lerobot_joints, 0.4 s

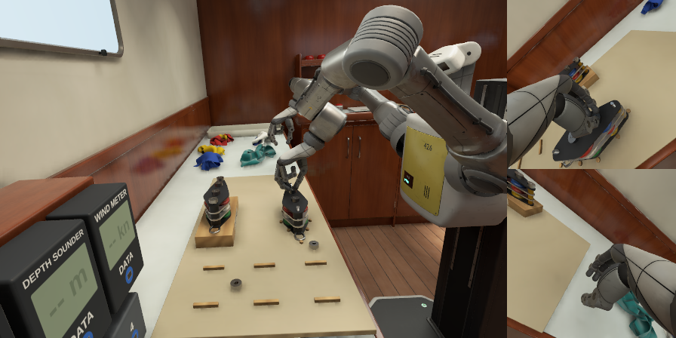R joints 123 109 -111 115 -88 61 -150, 500 -404 976, 0 0 -100, 100 0 0, 35, tips 14 25 134, 26 76 135, 7 76 135, -11 44 71. L joints 126 42 -101 114 -98 62 -85, 501 -24 923, 0 0 -100, -99 13 0, 6, tips 17 -40 132, 25 -60 134, 6 -64 134, -11 -47 61. Torso joints 531. Base. Camera 593 818 1269, 3 -95 -32, -100 -1 -6
{"right_j1.pos": 123.2, "right_j2.pos": 108.8, "right_j3.pos": -110.7, "right_j4.pos": 115.3, "right_j5.pos": -87.6, "right_j6.pos": 61.3, "right_j7.pos": -149.8, "right_grip.pos": 34, "right_thumb_x.pos": 14.3, "right_thumb_y.pos": 24.9, "right_thumb_z.pos": 134.5, "right_index_x.pos": 25.7, "right_index_y.pos": 76.2, "right_index_z.pos": 135.2, "right_middle_x.pos": 6.7, "right_middle_y.pos": 75.9, "right_middle_z.pos": 135.4, "right_ring_x.pos": -10.9, "right_ring_y.pos": 43.7, "right_ring_z.pos": 71.3, "left_j1.pos": 126.1, "left_j2.pos": 42.3, "left_j3.pos": -101.1, "left_j4.pos": 114.3, "left_j5.pos": -97.7, "left_j6.pos": 61.8, "left_j7.pos": -84.9, "left_grip.pos": 6, "left_thumb_x.pos": 16.9, "left_thumb_y.pos": -39.6, "left_thumb_z.pos": 132.1, "left_index_x.pos": 25.2, "left_index_y.pos": -60.0, "left_index_z.pos": 133.8, "left_middle_x.pos": 5.6, "left_middle_y.pos": -63.7, "left_middle_z.pos": 134.0, "left_ring_x.pos": -10.8, "left_ring_y.pos": -46.7, "left_ring_z.pos": 60.8, "t1.pos": 531.0, "forward.pos": 0.0, "left.pos": 0.0, "turn_left.pos": 0.0}

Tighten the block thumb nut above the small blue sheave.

{"right_j1.pos": 123.2, "right_j2.pos": 108.8, "right_j3.pos": -110.7, "right_j4.pos": 115.1, "right_j5.pos": -87.5, "right_j6.pos": 61.4, "right_j7.pos": -150.0, "right_grip.pos": 34, "right_thumb_x.pos": 14.3, "right_thumb_y.pos": 24.7, "right_thumb_z.pos": 134.4, "right_index_x.pos": 25.7, "right_index_y.pos": 76.7, "right_index_z.pos": 135.4, "right_middle_x.pos": 6.8, "right_middle_y.pos": 75.8, "right_middle_z.pos": 135.8, "right_ring_x.pos": -10.9, "right_ring_y.pos": 43.7, "right_ring_z.pos": 71.0, "left_j1.pos": 119.3, "left_j2.pos": 49.8, "left_j3.pos": -99.5, "left_j4.pos": 115.0, "left_j5.pos": -96.5, "left_j6.pos": 45.7, "left_j7.pos": -118.1, "left_grip.pos": 0, "left_thumb_x.pos": 18.9, "left_thumb_y.pos": -65.6, "left_thumb_z.pos": 120.1, "left_index_x.pos": 22.3, "left_index_y.pos": -47.1, "left_index_z.pos": 128.8, "left_middle_x.pos": 5.8, "left_middle_y.pos": -51.0, "left_middle_z.pos": 127.3, "left_ring_x.pos": -10.8, "left_ring_y.pos": -46.9, "left_ring_z.pos": 60.5, "t1.pos": 530.1, "forward.pos": 0.0, "left.pos": -0.2, "turn_left.pos": 0.0}
